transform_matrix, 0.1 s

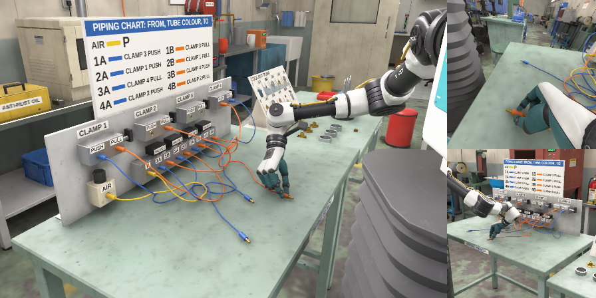R 276 -381 15, -38 29 -88, 61 79 0, 1, tips 15 34 124, 16 56 126, 6 44 66, -10 42 59, -22 41 53. Base. Camera 353 537 528, 10 -92 -38, -99 -11 1
matrix: -0.695 0.611 -0.379 0.276 0.537 0.792 0.292 -0.381 0.478 -0.001 -0.878 0.015; gripper: 0.001; thumb: 0.015 0.034 0.124; index: 0.016 0.056 0.126; middle: 0.006 0.044 0.066; ring: -0.010 0.042 0.059; little: -0.022 0.041 0.053
base: 0.000 0.000 0.000

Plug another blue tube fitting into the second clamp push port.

matrix: -0.634 0.691 -0.346 0.295 0.606 0.723 0.331 -0.368 0.479 0.000 -0.878 0.016; gripper: 0.000; thumb: 0.016 0.040 0.123; index: 0.017 0.050 0.124; little: -0.021 0.041 0.053
